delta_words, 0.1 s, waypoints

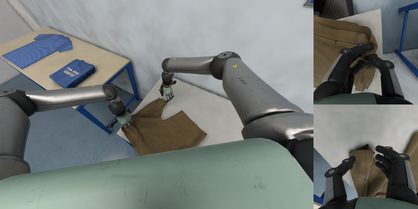R 71 693 501, 1 100 0, 69 0 -73, 48, tips 0 -34 145, 23 32 147, 0 32 147, -23 32 147. L -201 682 270, 0 100 0, -68 1 73, 0, tips 0 4 143, 23 7 141, 0 -13 148, -23 8 143. Base. Head -8 58. Camera 1570, 0 85 53, 100 0 0

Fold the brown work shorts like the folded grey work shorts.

R near 1 tipaway 0t500500500i500500500m500501500r500501500 L up 1 near 1 tipaway 0 open 1t500476484i500502498m500523490r500507496 B500500500 E502499
